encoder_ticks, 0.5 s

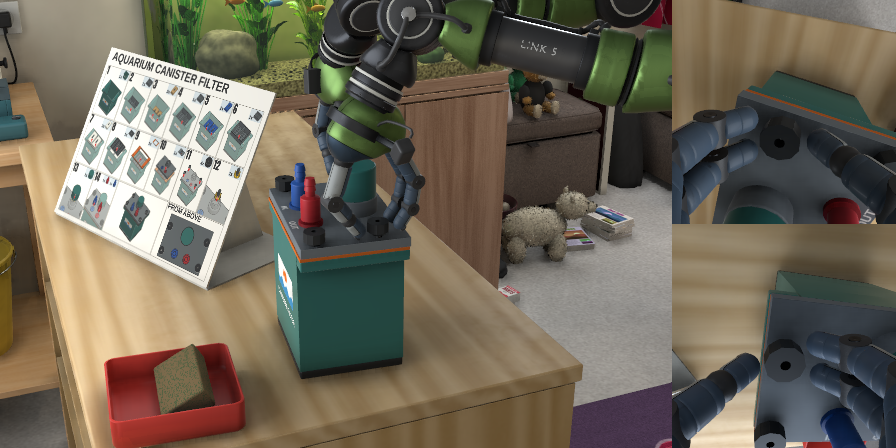R joints -15 28 72 -32 -90 -100, 668 -107 211, 0 14 -99, -41 90 13, 30, tips 0 -24 144, 12 23 146, -12 24 146. L joints -18 21 81 -19 -75 -138, 638 67 210, -11 -9 -99, 92 37 -13, 31, tips 0 24 145, 12 -25 147, -12 -24 146. Torso joints 845. Base. Camera 736 1124 672, -5 -91 -40, -100 6 -2
1873,2363,2864,1683,1028,907,30,0,-24,144,12,23,146,-12,24,146,1842,2291,2973,1826,1194,472,31,0,24,145,12,-25,147,-12,-24,146,845,0,0,2048

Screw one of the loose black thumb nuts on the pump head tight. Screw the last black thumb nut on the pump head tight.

1917,2320,2929,1975,1279,187,33,0,-26,145,12,24,146,-12,25,146,1811,2360,2868,1660,875,1131,33,0,26,145,12,-25,147,-12,-25,146,845,0,0,2048
